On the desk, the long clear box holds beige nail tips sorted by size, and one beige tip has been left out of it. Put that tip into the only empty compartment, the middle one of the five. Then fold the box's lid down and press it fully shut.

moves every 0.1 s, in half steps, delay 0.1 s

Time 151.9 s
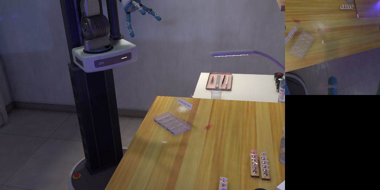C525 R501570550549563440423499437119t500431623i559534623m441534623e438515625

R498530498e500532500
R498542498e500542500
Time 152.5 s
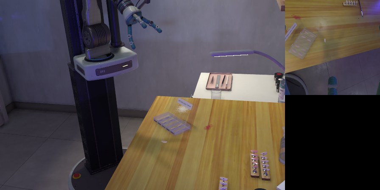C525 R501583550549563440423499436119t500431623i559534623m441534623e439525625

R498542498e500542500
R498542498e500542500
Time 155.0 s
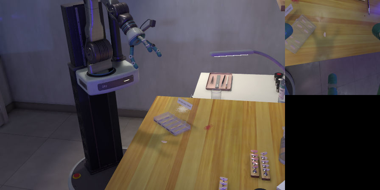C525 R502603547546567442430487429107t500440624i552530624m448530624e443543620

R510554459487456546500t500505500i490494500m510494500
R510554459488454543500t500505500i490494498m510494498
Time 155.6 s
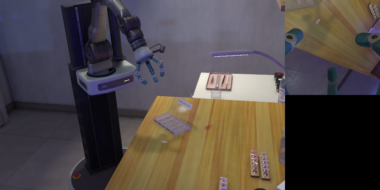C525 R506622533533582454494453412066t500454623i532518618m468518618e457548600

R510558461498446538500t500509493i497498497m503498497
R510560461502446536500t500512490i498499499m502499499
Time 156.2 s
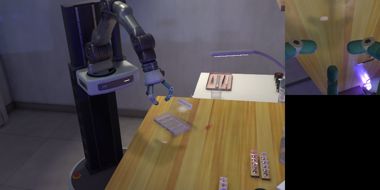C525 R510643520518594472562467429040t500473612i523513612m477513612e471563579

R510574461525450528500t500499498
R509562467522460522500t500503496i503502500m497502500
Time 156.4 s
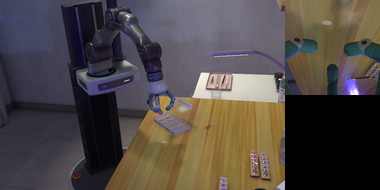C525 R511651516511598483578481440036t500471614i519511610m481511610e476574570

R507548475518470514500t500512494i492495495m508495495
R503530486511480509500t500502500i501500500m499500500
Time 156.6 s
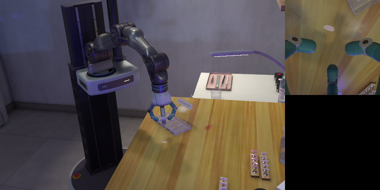C525 R512657513505600492586491450039t500471612i521512611m479512611e480588563

R499512494t500499501
R498500498500498500500t500497502
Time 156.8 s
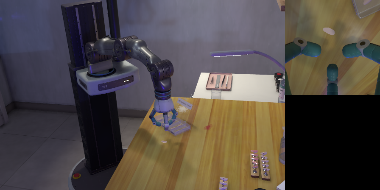C525 R513662511501600499591499458029t500477609i518510609m482510609e482599560

hold
hold
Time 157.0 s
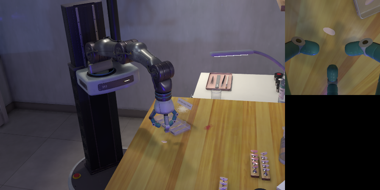C525 R513662511500600500592500461036t500475611i521512611m479512611e482601560

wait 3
R496498500
hold
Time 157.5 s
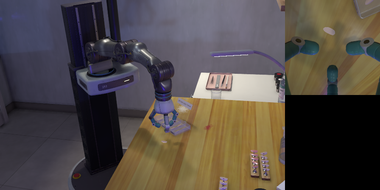C525 R513662511500600499592500461037t500475611i522513611m478513611e482601560

hold
R498500502
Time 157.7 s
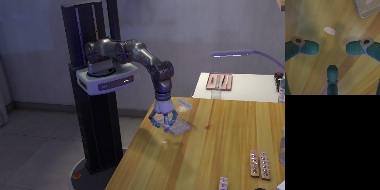C525 R513662511500600499592500461037t500475611i522513611m478513611e482601560

R496520502
R492542503500498500500
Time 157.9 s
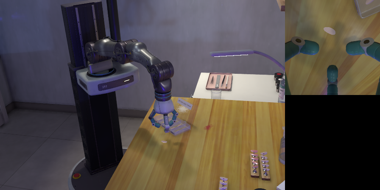C525 R513662511500600499592500461037t500475611i522513611m478513611e482600560

R492550503
R494548503500498500500
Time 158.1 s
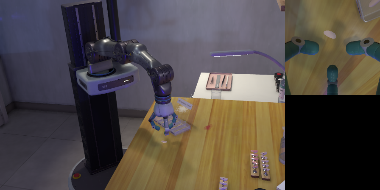C525 R512667511500600500592500461037t500475611i522513611m478513611e482601559

R496540500
R496532500
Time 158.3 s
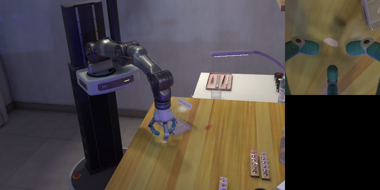C525 R512672511500600500592500462037t500475611i522513611m478513611e482603559

R498526500
R498520502
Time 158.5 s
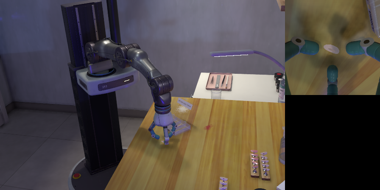C525 R511676511500600500592500462037t500475611i522513611m478513611e482605559

R498512502
hold
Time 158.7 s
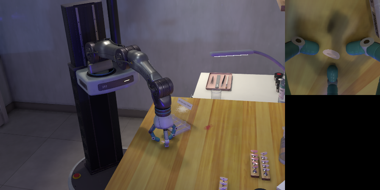C525 R511678511500600500592500462037t500475611i522513611m478513611e482606559

Ri500500501m500500501
hold
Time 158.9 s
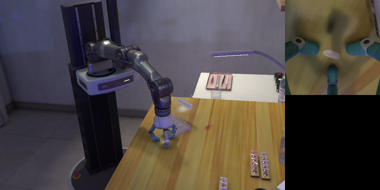C525 R511678511500600499592499462037t500475611i522513610m478513610e482606559

hold
R494500503
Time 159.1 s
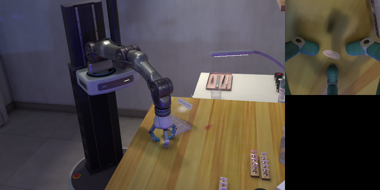C525 R511678511500600499592499462037t500475611i522513610m478513610e482606559

R492496503502502500500
hold
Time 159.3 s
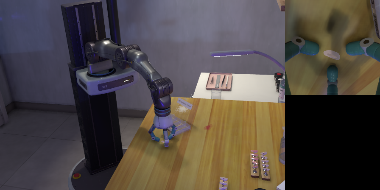C525 R511678511500600500592500462037t500475611i522513611m478513611e482606559

R494498501500502500500i500500501m500500501
Rt500505500i496498501m504497501
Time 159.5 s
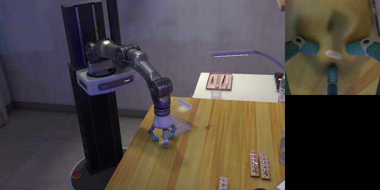C525 R511678511500600500592500461037t500475611i522513611m478513611e482605559

Ri495497500m504497500
Rt500504500m505497500
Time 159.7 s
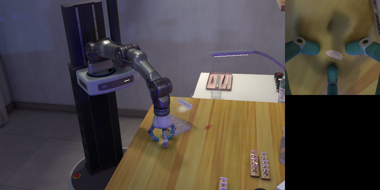C525 R510678512500600500592500461033t500477611i520512612m480512612e481605559

Rt500503500i495497500m505497500
Ri495497500m505497500
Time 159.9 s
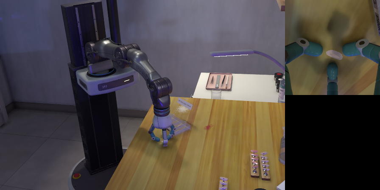C525 R510678511500600500592500461028t500479611i518510611m482510611e481605559

Rt500503500i495497500m505497500
Rt500503500i495497500m505497500
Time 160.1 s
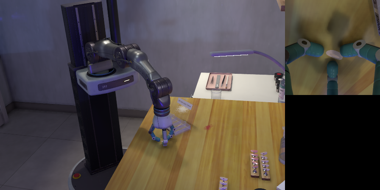C525 R510678511500600500592500461023t500481611i515509612m485509612e481605559

Rt500504500i495497500m505497500
Rt500504500i495497500m505497500
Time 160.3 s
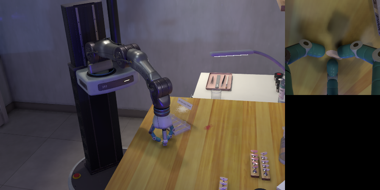C525 R510678511500600500592500461016t500483612i512507612m488507612e481605559

Rt500504499i499500499m501500499
Rt500505500
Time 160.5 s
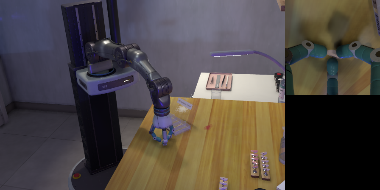C525 R511678511500600500592500461013t500485612i511506613m489506613e481605559

Rt500500499i497498498m503498498
Rt500501498i493496496m507496496
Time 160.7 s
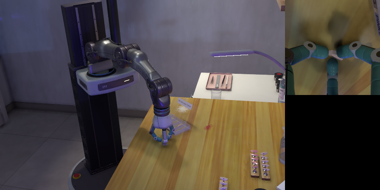C525 R510678511500600500592500461013t500487611i511507612m489506612e481605559

Rt500502497i493496496m507496496
Rt500502498
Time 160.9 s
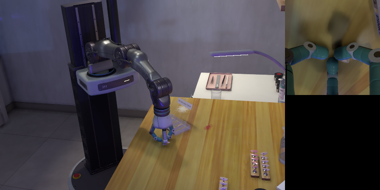C525 R510678511500600500592500461006t500488610i507504610m493504610e481605559

Rt500503502i498499502m502499502
hold
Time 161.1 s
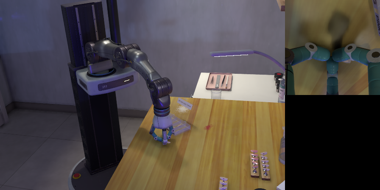C525 R510678511500600500592500461003t500489609i506504609m494503609e481605559

Rt500503502i497498502m503498502
Rt500505500i496498500m503498500
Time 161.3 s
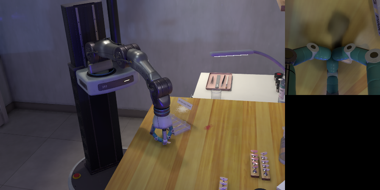C525 R511678511500600500592500461001t500491611i506503612m495503611e481605559

Rt500505500
Rt500501499i497498498
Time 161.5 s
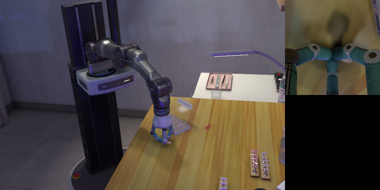C525 R511678511500600500592500461000t500493612i506503613m495503613e481605559

Rt500503497i494496495m506496495
Rt500504496i492495494m508495494
hold
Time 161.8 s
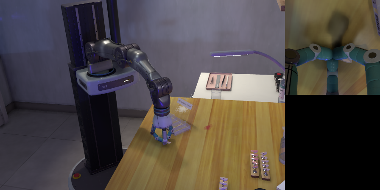C525 R511678511500600500592500461000t500493611i506503613m495503613e481605559

Rt500504498i493496495
hold
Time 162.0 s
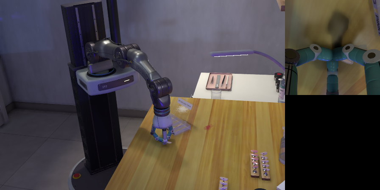C525 R510678511500600500592500461000t500494611i505503612m496502612e481605559

hold
Rm507496495
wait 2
R498494502
R498488502
R498482500
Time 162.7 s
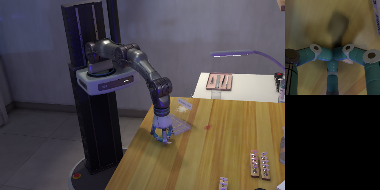C525 R510678512500600500592500461000t500494611i505503612m496502612e481604559

R498480500
R498476500
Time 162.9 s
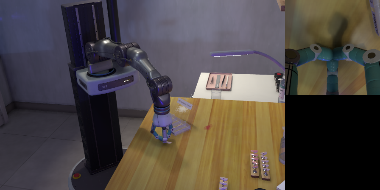C525 R511676512500600500592500461000t500494611i505503612m496502612e481603559

R498470500
R498466502
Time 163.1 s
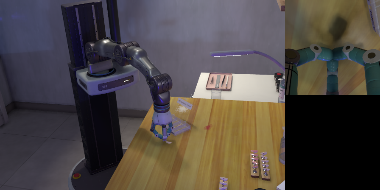C525 R511673511500600500592500461000t500494611i505503612m496502612e481602559

R498468502
R498480500
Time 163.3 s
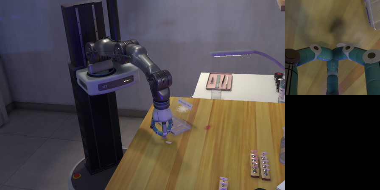C525 R511670512500600500592500461000t500494611i505503612m496502612e481600559

R496492500
hold
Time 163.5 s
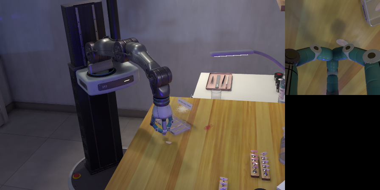C525 R511667511500600500592500461000t500494611i505503612m496502612e481599560

hold
R510506497496468498500
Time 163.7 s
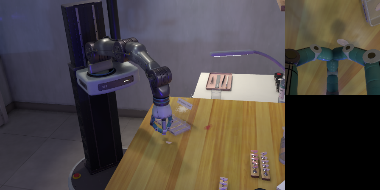C525 R511667511500600500592500461000t500494611i505503612m496502612e481599560

R521512492491436495500t500502498i495497496m504498496
R527516489489420495500t500499499i500500498m500500498
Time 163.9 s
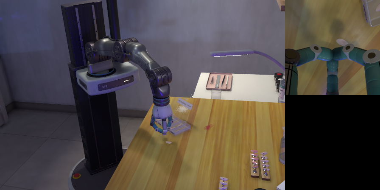C525 R511668511501600499595499469000t500494611i505503612m496502612e481600560

R527516487488418497500t500497500i503502499m497502499
R527516487486418497500
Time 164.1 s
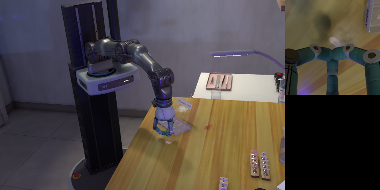C525 R515670510503600495600497498000t500493611i505503612m495503612e482601560

R525516487486420499500m498501500
R519520490488436499500
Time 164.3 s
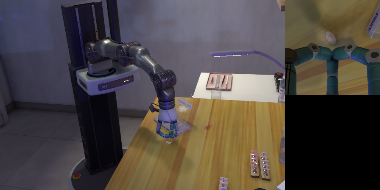C525 R518672508505600492596497528003t500491611i507504611m493504611e483603560

R513524493490454499500
R506522497494476501500
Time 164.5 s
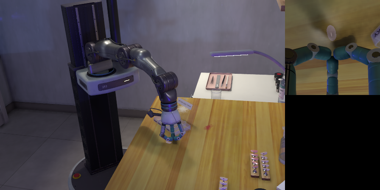C525 R520674507508599489586499552004t500491611i508504611m493504611e484606560

R502516500
R498510500
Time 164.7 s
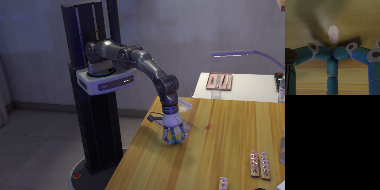C525 R521677507509599487580501560004t500491611i508504611m492504611e485608560

hold
hold
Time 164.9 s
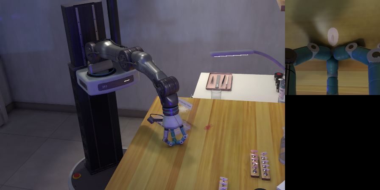C525 R522678507509599487580501561004t500491611i507504611m492504611e485609560

hold
R492500503502500502500i501501501
R486498505504500504500
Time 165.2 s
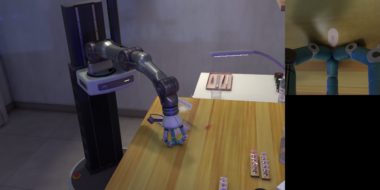C525 R521678507509599487580501560004t500491611i507504611m492504611e485609560

R481498506506500503500
R479500508507500505500i502501501
